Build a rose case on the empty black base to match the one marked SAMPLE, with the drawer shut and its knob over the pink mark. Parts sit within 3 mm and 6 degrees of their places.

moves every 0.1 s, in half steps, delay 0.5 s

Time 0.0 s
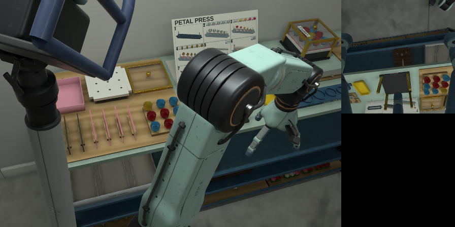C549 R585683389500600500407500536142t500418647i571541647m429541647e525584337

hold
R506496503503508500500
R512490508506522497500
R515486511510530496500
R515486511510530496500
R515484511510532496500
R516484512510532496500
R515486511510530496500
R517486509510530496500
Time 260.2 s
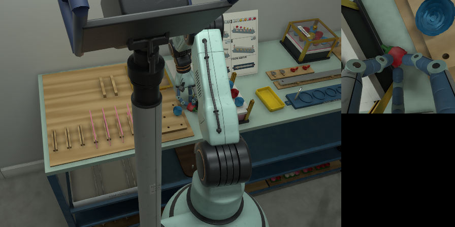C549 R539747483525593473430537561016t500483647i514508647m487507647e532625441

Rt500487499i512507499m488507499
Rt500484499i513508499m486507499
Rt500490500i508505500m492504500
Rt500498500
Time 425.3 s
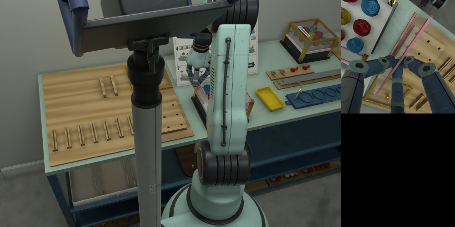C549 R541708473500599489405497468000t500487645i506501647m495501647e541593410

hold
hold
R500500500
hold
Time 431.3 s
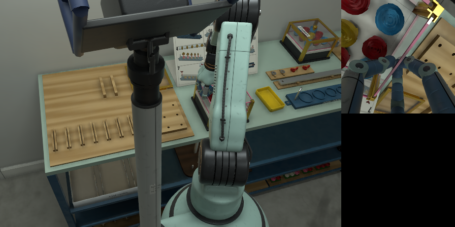C549 R551729476495600498405495468000t500487645i505502647m495501647e546600420

Rt500498500i502501500m498501500
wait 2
Rt500495500i508505499m492505499
Rt500495501i507505500
Rt500497501m494505500
Rt500502501
Ri502502500
R501498499m499501500
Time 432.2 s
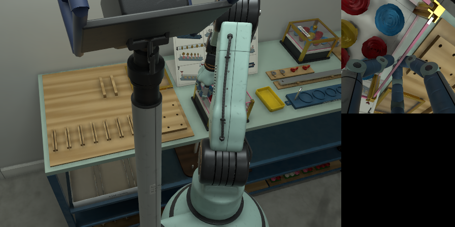C549 R551729475495600498405495468006t500484645i508503647m492503647e546600421

R501492499
R500484500
R499476501
R497468500
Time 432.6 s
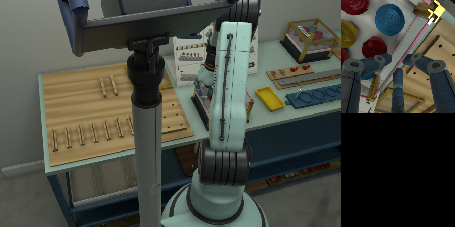C549 R551729476495600498405495468019t500481646i514508647m485508647e546600421

R499468499
R499480499
hold
hold
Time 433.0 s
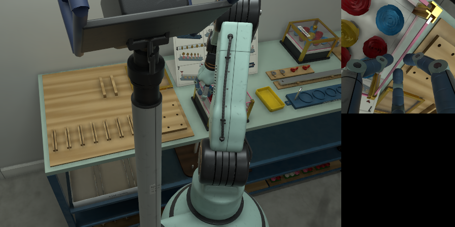C549 R551726475495600498405495468019t500483647i516509647m485509647e546599419

R491496508t500499500
R482488516i501500500m499501500
R470482527
R460478539t500498500i502501500m498501500
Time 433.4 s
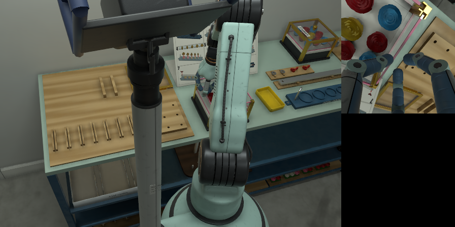C549 R550721475495600498405495468019t500483647i516509647m485509647e546597416

R450486549501500499500t500498500
R441498554t500497500i503502500m497502500
R435506556501500499500
R436510558500500497500t500497500i503502500m497502500
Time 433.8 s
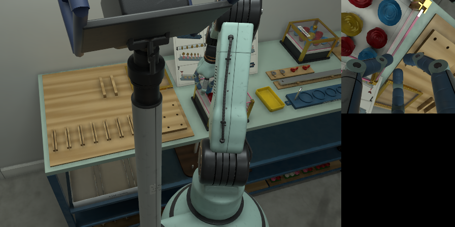C549 R549720477495600498405495468020t500482647i516509647m484509647e545597416

R438514557501502499500
R438518557501502499500t500496500i503502500m497502500
R439520555503500497500i502501500m498501500
R438520557t500497500i503502500m497502500
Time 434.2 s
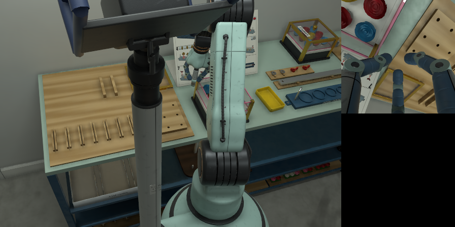C549 R538717487496600498405496468025t500480647i518510647m482510647e541600420

R437522555t500498500i502501500m498501500
R440524552503502500500t500497500i502502500m497501500
R438528554503502497500m498501500
R438530554t500498500i502501500m498501500
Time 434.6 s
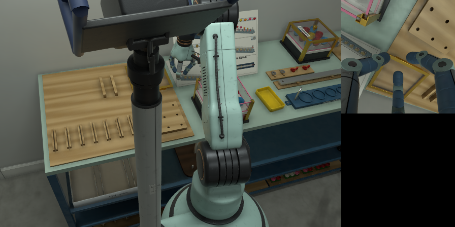C549 R524720499498600498405498469032t500476647i521512647m479512647e535609428

R442534553
R447538549t500498500i502501500m499501500
R456544538t500499500m499501500
R466546528
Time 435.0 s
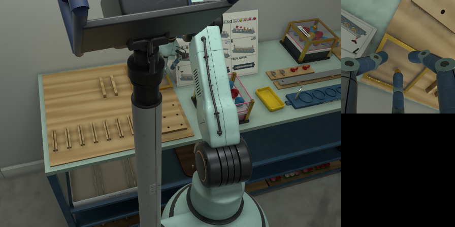C549 R509725512500600499405500469039t500472647i524514647m476514647e526624439

R484542515
R497532506
R501516501
hold
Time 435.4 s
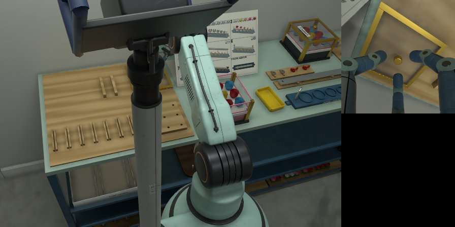C549 R496733523501600500405501469043t500470647i526515647m475515647e519641446

hold
hold
R497506503
R497514506501502501500
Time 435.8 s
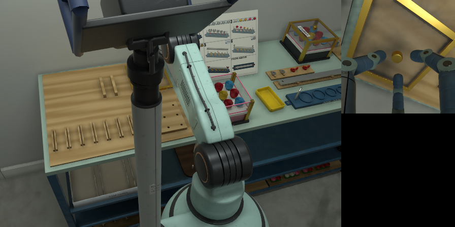C549 R493740525501600500405501469044t500470647i526515647m474515647e518648448

R497520506
R498522504t500501500i499499500m501499500
R499522501t500505498i494497498m505497498
R497518500t500504500i496498500m504498500
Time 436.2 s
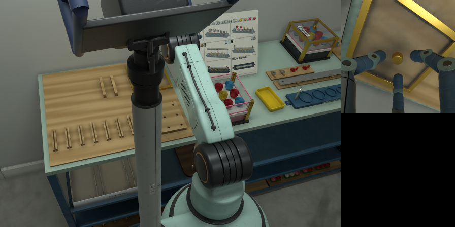C549 R493741526500600500405500469044t500470647i526515647m474515647e518649448

R497512500t500503499i496498499m503498499
R500510500t500501501i500500501m500500501
Rt500503499i496498499m504498499
Rt500499500i501500500m499501500
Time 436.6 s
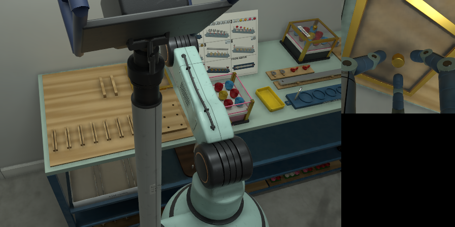C549 R493746526500600501405500470041t500472646i525514646m475514646e518653449

Rt500499500i501500500m500500501
hold
Rt500503501i497498501m503498501
Rm505497500
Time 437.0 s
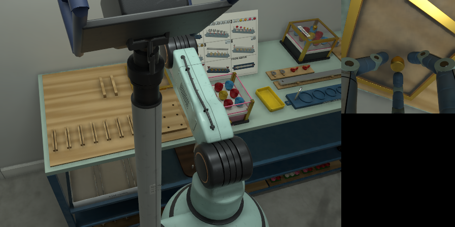C549 R492748526500600501405500470035t500475646i522513646m478513646e518654449

Rt500504500i496498500m505497499
Rt500505500i495497500m505497500
Rt500505500i495497500m505497500
Rt500505500i495497500
Ri495497500m505497500
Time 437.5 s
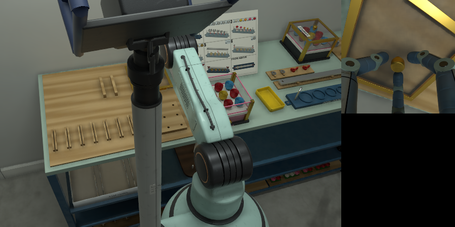C549 R492748526500600501405500470030t500476647i520511647m480511647e518654449

Rt500500499i499500499m503498499
Rt500509495i488493493m511493493
Rt500518491i477487485m521488486
Rt500519491i477487485m521488486
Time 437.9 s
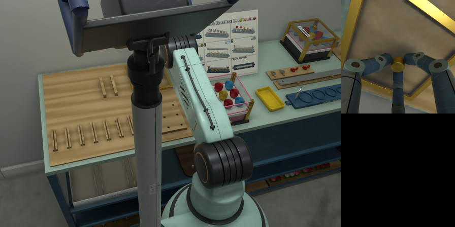C549 R493748526500600501405500470020t500481647i516509647m485509647e518654449

Rt500517492i479488487m519489488
Ri479487487m519489487
hold
hold
hold
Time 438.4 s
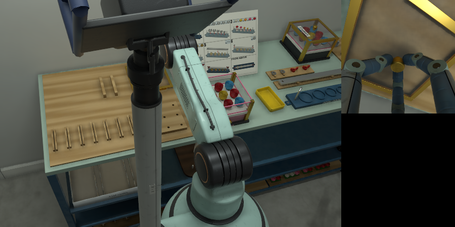C549 R493748526500600501405500470016t500483646i514509646m488507646e518654449

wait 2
R500498500
R500496500
R500492500
R500490500i480486486
R500486500
R499484499
R499482499t500517491i478485485m521489486
R500480500t500520490i476484483m523487484
R500482500t500522488i473483480m525486481
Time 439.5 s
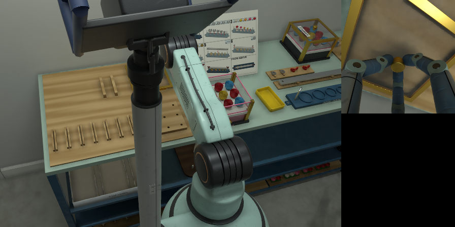C549 R492747526500600501405500470016t500483646i514509647m488507646e518653449

R499486501t500523487i472482479m526485480
R499492501
R500496500m526485481
hold
